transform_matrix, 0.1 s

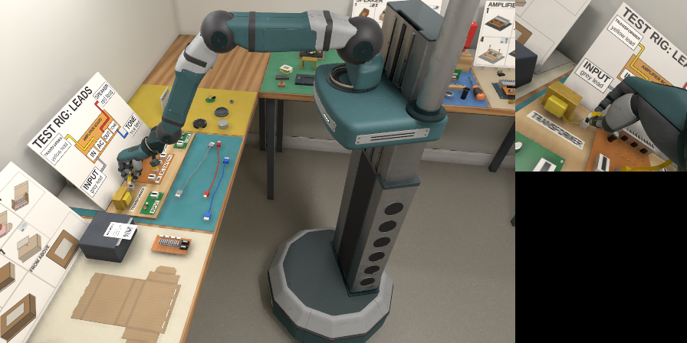R 741 -86 862, 26 8 -96, 93 -31 22, 3, tips 15 33 125, 16 57 126, 7 45 63. Base. Camera 425 836 1711, -9 -72 -69, -99 14 -2
matrix: 0.277 0.926 0.256 0.741 0.949 -0.306 0.079 -0.086 0.152 0.220 -0.964 0.862; gripper: 0.003; thumb: 0.015 0.033 0.125; index: 0.016 0.057 0.126; middle: 0.007 0.045 0.063
base: 0.000 0.000 0.000

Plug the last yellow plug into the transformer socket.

matrix: 0.292 0.903 0.314 0.741 0.939 -0.334 0.088 -0.087 0.184 0.269 -0.945 0.857; gripper: 0.000; thumb: 0.016 0.044 0.121; index: 0.018 0.046 0.122; middle: 0.007 0.045 0.062
